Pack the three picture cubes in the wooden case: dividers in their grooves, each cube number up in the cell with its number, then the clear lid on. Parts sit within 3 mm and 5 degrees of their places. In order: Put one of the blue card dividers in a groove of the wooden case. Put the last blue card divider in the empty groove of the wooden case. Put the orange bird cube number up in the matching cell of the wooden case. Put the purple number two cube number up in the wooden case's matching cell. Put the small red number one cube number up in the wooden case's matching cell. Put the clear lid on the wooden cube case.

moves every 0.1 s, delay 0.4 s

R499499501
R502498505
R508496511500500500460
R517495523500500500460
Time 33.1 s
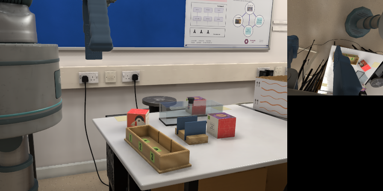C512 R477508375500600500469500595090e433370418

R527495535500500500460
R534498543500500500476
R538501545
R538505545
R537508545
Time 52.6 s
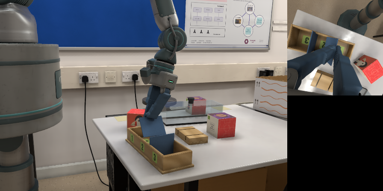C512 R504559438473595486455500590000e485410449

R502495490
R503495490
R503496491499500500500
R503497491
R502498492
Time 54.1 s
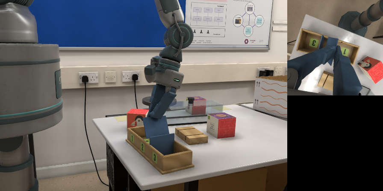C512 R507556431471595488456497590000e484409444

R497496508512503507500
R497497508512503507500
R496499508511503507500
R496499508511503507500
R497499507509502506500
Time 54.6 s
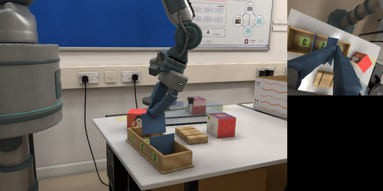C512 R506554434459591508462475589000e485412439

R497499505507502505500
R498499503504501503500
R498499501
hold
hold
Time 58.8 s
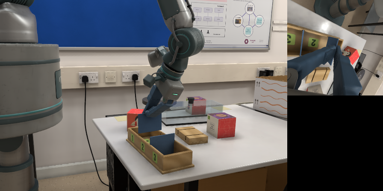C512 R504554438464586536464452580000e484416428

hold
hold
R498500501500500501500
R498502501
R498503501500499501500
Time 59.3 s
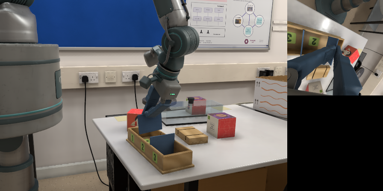C512 R504555437468587537462452579000e482414427

R499502500
R499501500500500500500
R499499501
hold
hold
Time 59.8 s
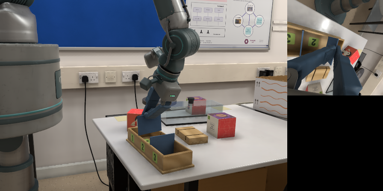C512 R503556437467586537463451579000e483415427

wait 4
R500499500
R501499499
R500500499
R499502500
hold
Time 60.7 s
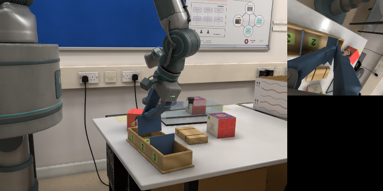C512 R503556438466586537463451579000e483415427

R498500501500500499500
R498499500
hold
hold
hold
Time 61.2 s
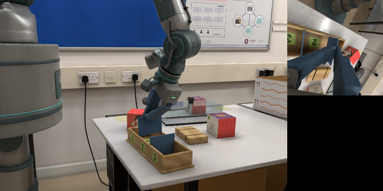C512 R504557437467586538463451579000e483416426

R499499501499500501500
R499500501497500502500
R500501502496500503500
R500501502497499503500
R499499500500500500500
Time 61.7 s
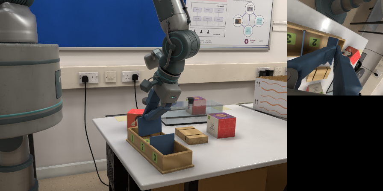C512 R503557437467587538462451579000e483416426

hold
hold
R498499501
hold
hold
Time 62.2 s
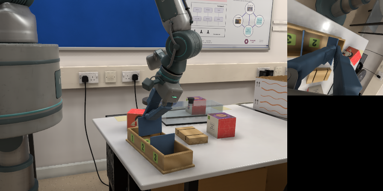C512 R504557437465587535464453580000e484417428

R498499500499499501500
R498498500499498500500
R498499501499498500500
R499499502499499502500
R499501502498499504500
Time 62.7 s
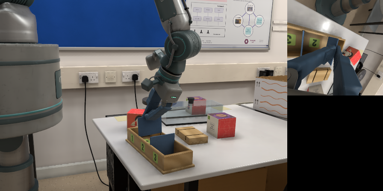C512 R504557437465587535464453580000e484416427

R500503501498500504500
R499499500500500499500
hold
hold
hold
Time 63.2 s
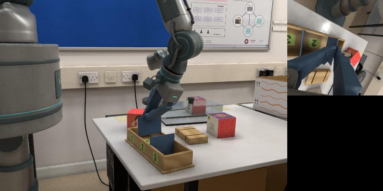C512 R503557437462586533463453580000e484417429

R499498501
hold
R499498501501500499500
R498497500502500498500
R497496498503500497500
R496497498503500498500
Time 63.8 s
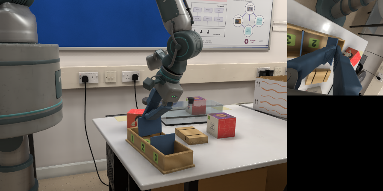C512 R503557437463587533463453580000e484417429

R496498499
R497500500500500501500
R499500501498500503500
R500500501498500504500
R501500502498500503500
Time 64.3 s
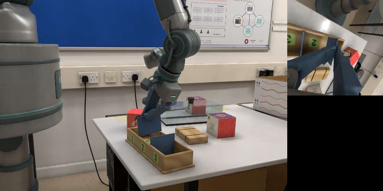C512 R503556437466586537461451578000e483416427

R501501501498500502500
R500502501498500503500
R499499501500500500500
R498499500500500500500
hold
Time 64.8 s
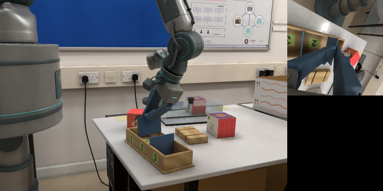C512 R503557437462586534464452580000e484417428

hold
hold
hold
hold
R498499500500500499500
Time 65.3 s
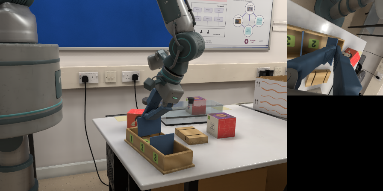C512 R503557437460585534464452580000e485418428

R497498500501499498500
R496498500501498498500
R496498501501497499500
R498499501500498501500
R500500501498499503500
R501501501498500504500
R501502502498500503500
R498499500500500500500
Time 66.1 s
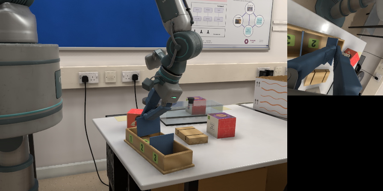C512 R502557437461586534461451578000e484417428

R498499500
R498499500500500500500
hold
hold
hold
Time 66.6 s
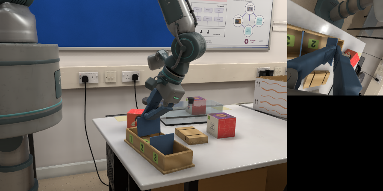C512 R503557437458585532462451579000e485419429

R498498501
R497497500501499499500
R497497501501498499500
R497498501501497499500
hold
hold
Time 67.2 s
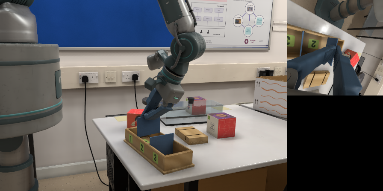C512 R502557437458585532462451579000e485418429

hold
R499499500500500501500
R500500500499499502500
R500502501499499503500
R500503502499500503500
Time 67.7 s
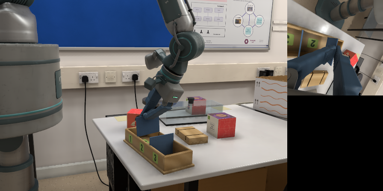C512 R502556437458585532459451577000e485418429

R500502501499500502500
R500502501499500501500
R499503501499500501500
R499504501
R500504500
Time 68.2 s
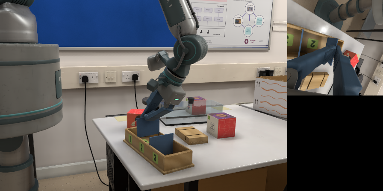C512 R502557437454583531461450577000e486420430

R500504500500500500500
R499504500
R498504501
R498505501
R499505501
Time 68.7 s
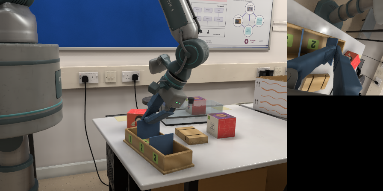C512 R503560437453583530462450578000e487423430

R500505500
R499504500
R499504500
R499504501
R499504501
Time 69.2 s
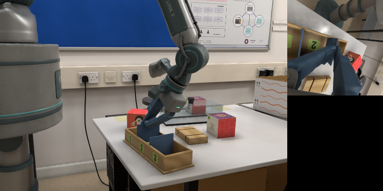C512 R502563437453583530462450578000e488426430

R499505501
R499504500
R499504500
R499499501
hold
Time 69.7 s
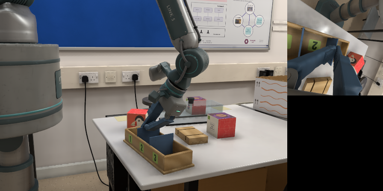C512 R503565437453583530462450578000e489428430

hold
hold
hold
hold
R498498501500500500514
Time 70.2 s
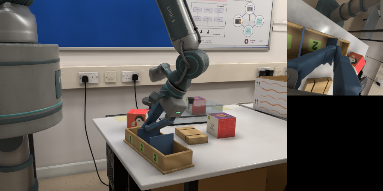C512 R503566437453583530462450578000e489429430

R497498502
hold
hold
hold
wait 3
R499491500
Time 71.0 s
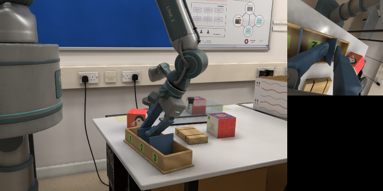C512 R502566438453583530462450578020e489429430

R499481501499500500500
R498467502497498500500
R495458506494495499540
R494451512490492498540
R491451519487489498540
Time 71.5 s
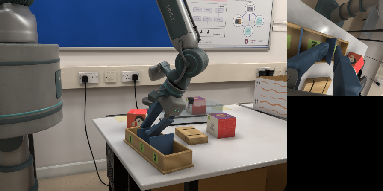C512 R502564437453583530462450578020e489428430

R489457526487486498540
R488465531488484498540
R487473535489483498530
R487479538489482498500
R487486540490482498500
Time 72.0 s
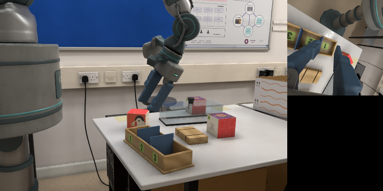C512 R500543443453588511451463579055e482407441

R488492540491482497500
R489498539492482497500
R489503539492482497500
R490510539493482497500
R490516539493482497500
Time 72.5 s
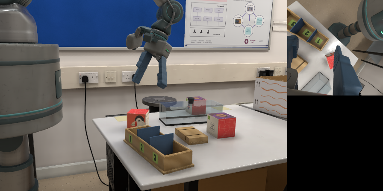C512 R494532462459589480427481565090e473393465

R490525536493482497500
R491533533493483497500
R492541524494485497500
R495543516495489497500
R497535507497493498500
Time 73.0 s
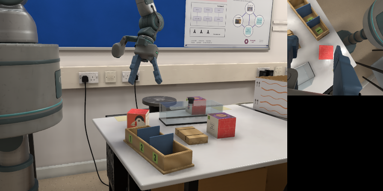C512 R489537481474586456409493540090e468395489

R499522502499496499500
R499509499
hold
hold
R500499499
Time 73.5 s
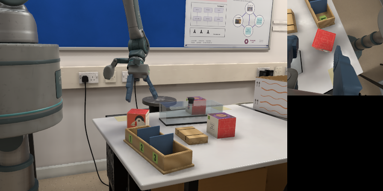C512 R487556491488581443402500521090e469412509

hold
R500503498
R499509496
R499517494500501500500
R500523493
R500526493
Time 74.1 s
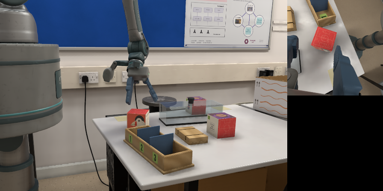C512 R487557491489582444402500520090e469414510

R500524494
R501518495
R501512496
R502506497
hold
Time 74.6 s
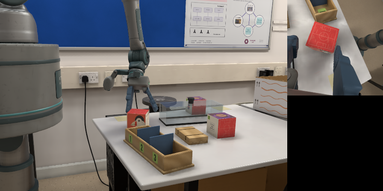C512 R487568489488582443402500521090e473423510

hold
R499499500500500500460
hold
hold
hold
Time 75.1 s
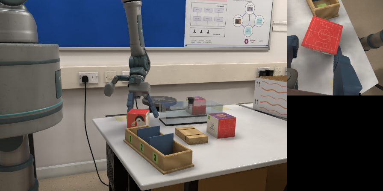C512 R488573487488582444402500521090e475428510

hold
hold
hold
hold
R499499497
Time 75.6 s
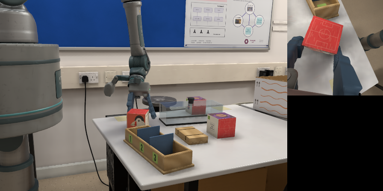C512 R488573488488582444402500521080e475428510

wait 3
R500494499501500500500
R501487498503499499500
R503476495508499499500
R505468491512499499500
R511464485516499498500
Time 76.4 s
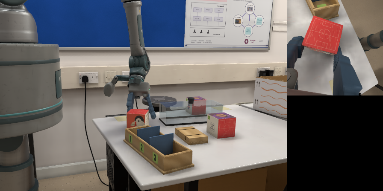C512 R488573487488582444402500521080e475428510

R516467480519499498500
R521472475520499498500
R523477473520499498500
R523482473518499498500
R521485475517499498500
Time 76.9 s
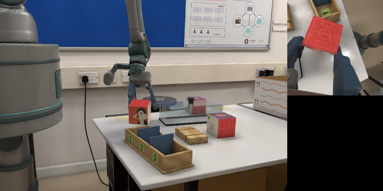C512 R490561484491590457402499518080e474411500

R519489477515499498500
R519491478514498497500
R518493478514498498500
R519494476514498498500
R521495474516499498500
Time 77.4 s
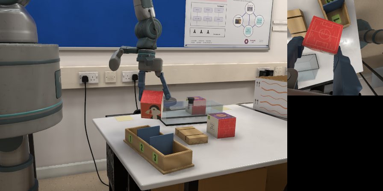C512 R501551471494599489401496516080e475396472

R522497472518499498500
R524498469519498497500
R526500468520498496500
R526502468520498496500
R526505469520498497500
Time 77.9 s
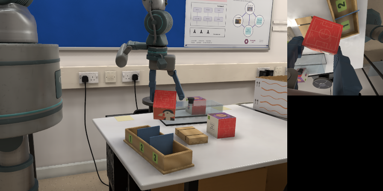C512 R512547459497599514401496512080e476396451

R525509469520498497500
R524513470521499497500
R522517472521499497500
R519520475520499497500
R514525481518500497500
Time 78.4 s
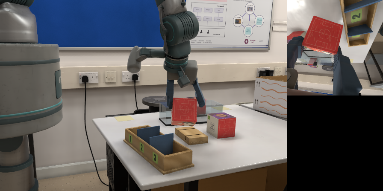C512 R525548443500588547400497507080e480409427

R509528487515500497500
R504526494510500498500
R501520498505500499500
R499512501
R499506501
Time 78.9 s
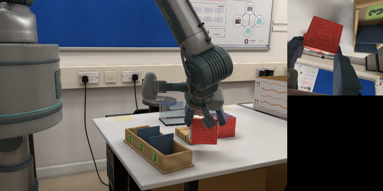C512 R536558429501566575400499503080e483440408

hold
hold
R498504501499500500514
R497504501
hold
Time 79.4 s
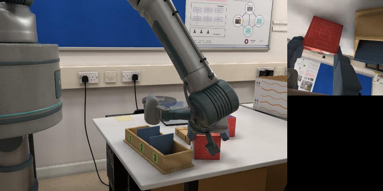C512 R537566427502558582400500503080e482457404

hold
hold
hold
hold
hold
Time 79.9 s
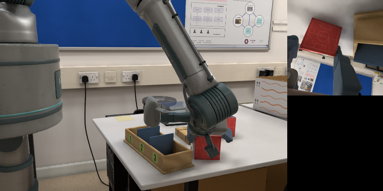C512 R537568427502558582400500503090e482458404

hold
R498498501
R498498502
hold
R499498502
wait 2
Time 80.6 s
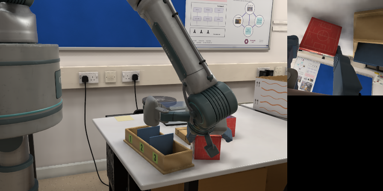C512 R537568427502558581400500503090e482457404

R498492498
R497484495
R497475492498500500500
R496472491496500500500
R498476494490500500500
R498484499486500501500
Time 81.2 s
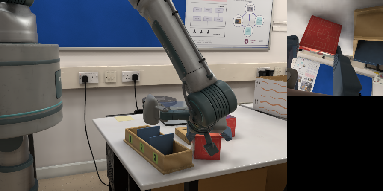C512 R537566427502558581400500503090e483456405

R499491504482499501500
R499495504480499501500
R499496505479500500500
R499496504479500500500
R499497505479500501500
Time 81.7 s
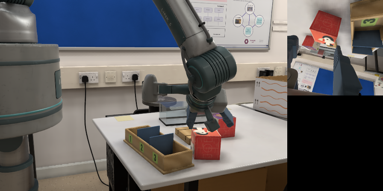C512 R536556424502570572400500503090e482439406

R499497505479499501500
R499498505479499501500
R499498505480500501500
R498498505480500501500
R498498505479500500500
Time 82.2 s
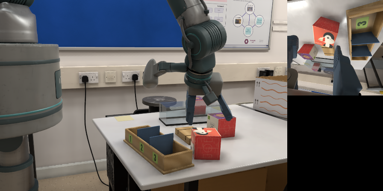C512 R536555426501591542400500503090e482421418

R499498505479499500500
R499498506479500501500
R499497505479500501500
R499497505479500500500
R499497505479500500500
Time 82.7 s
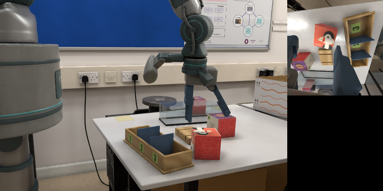C512 R536555428500600508400500503090e483412433

R498498505479500501500
R499499505479500501500
R499499504479500501500
R499499504478500500500
R499499504478500500500
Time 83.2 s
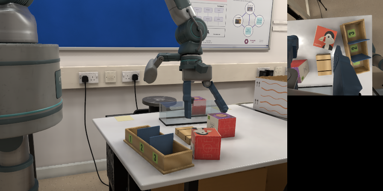C512 R536554431500596473400500503090e485411449

R498502504480500500500
R499503503483500500500
R499505501488500500500
R499505501493500500500
R498503500
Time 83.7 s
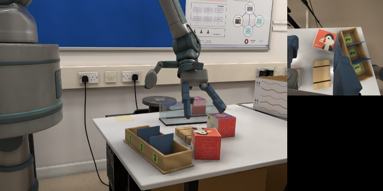C512 R536554433499581441400500503090e489419465

hold
hold
hold
R500505498
R500512496500500501500
